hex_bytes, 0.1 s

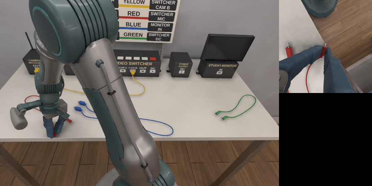R -337 624 402, -17 97 -20, -64 -26 -72, 12. Base. Camera 637, 4 68 73, 100 -5 0

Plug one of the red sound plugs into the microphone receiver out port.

8067F180F800800800DCE800800800
